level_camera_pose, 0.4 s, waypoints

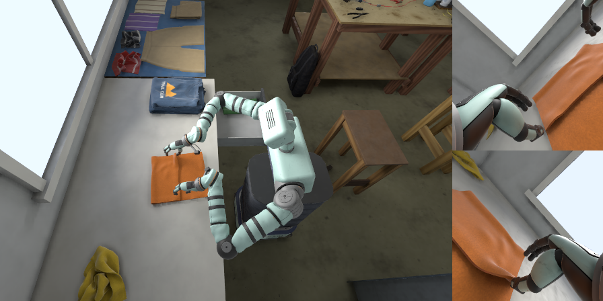R -225 1075 640, -31 95 -6, -93 -32 -17, 44, tips 13 11 104, 18 67 105, 3 67 105. L -150 1061 417, -35 93 -6, 92 36 16, 39, tips 12 -14 104, 18 -65 105, 4 -65 105. Base. Camera 1932, 5 85 53, 100 -6 0
R444769410469595494407468483044t500500500i500500500m500500500 L462765354465593494592536516039t500500500i500500500m500500500 B500500500

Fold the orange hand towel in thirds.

R452766411466594494408466484044 L478766356486599497597514518039
